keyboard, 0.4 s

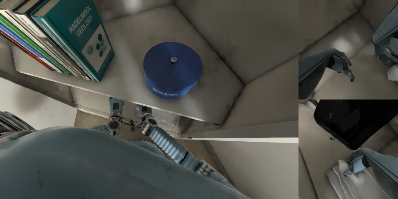R -52 699 205, 0 100 0, -23 0 97, 20, tips 16 76 127, 24 111 128, 6 113 128, -11 111 124, -28 117 109. L -187 652 259, -4 94 33, 8 33 -94, 41, tips 16 -61 127, 25 -118 127, 7 -118 127, -11 -119 122, -28 -121 106. Camera 954, 0 93 36, 100 0 0

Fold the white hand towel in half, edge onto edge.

R> z48 thumb 1 -14 -3 index 0 8 -1 middle 0 11 -2 ring 0 18 -3 little 0 8 -1 L> x1
